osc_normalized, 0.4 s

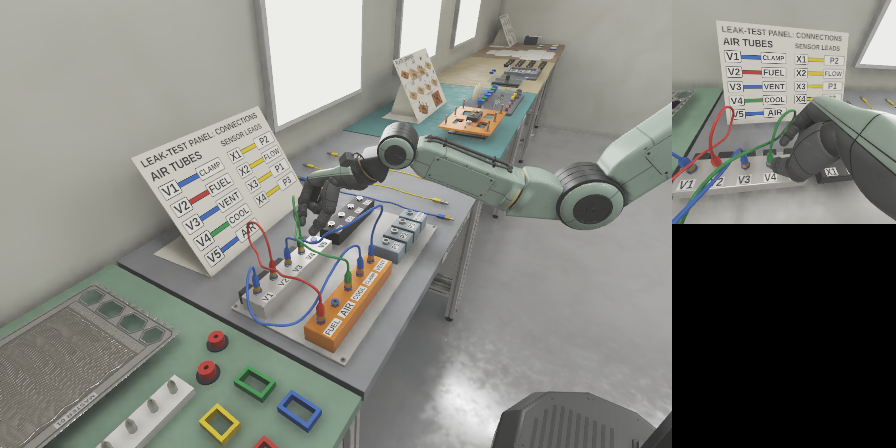R 797 263 964, 20 45 -87, 93 -38 1, 11, tips 20 35 149, 21 78 150, 8 52 90, -13 49 79. Base. Camera 373 808 1410, 45 -70 -55, -85 -53 -2

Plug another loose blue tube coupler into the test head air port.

[-0.097, -0.220, 0.525, -0.045, 0.031, -0.164, 0.71, 0.000, -0.013, 0.000, -0.006, 0.013, -0.001, 0.000, 0.000, 0.000, 0.000, 0.000, 0.000, 0.000, 0.000, 0.000]
